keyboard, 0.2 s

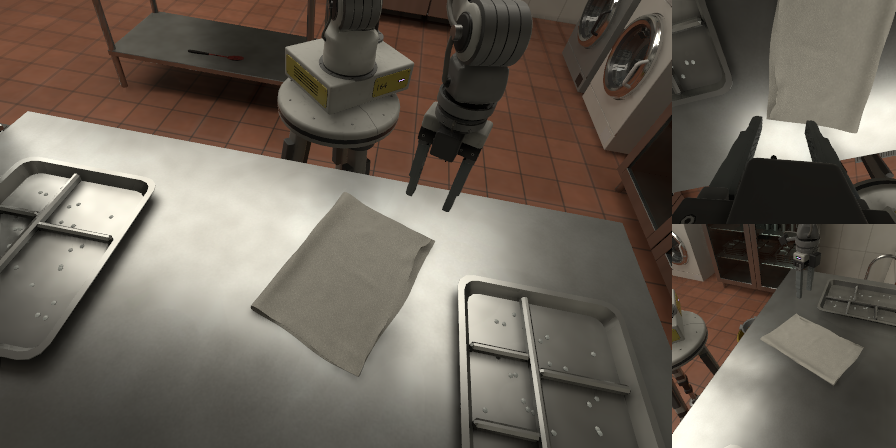R 181 425 434, 0 100 -1, -88 0 48, 48. Camera 577, 7 76 65, 100 -9 0

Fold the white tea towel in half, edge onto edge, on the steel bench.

esc
